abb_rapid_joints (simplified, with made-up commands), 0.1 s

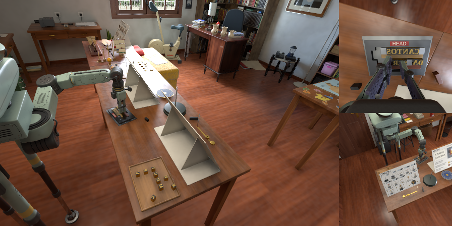R joints -91 98 80 107 -100 -98 148, 606 282 54, 0 1 -100, -24 97 1, 21. Torso joints 554. Base. Camera 457 -680 746, 37 71 -60, 90 -42 6
MoveAbsJ [-90.7,97.8,79.7,107.3,-100.1,-97.6,148.3], v10, fine, tool0;
g_MoveTo 20.5;
Set_torso [553.7];
Set_base [0.0,0.0,0.0];

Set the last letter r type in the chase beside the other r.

MoveAbsJ [-90.6,98.5,78.4,106.8,-101.2,-98.8,148.3], v60, fine, tool0;
Set_base [0.0,-0.2,0.0];
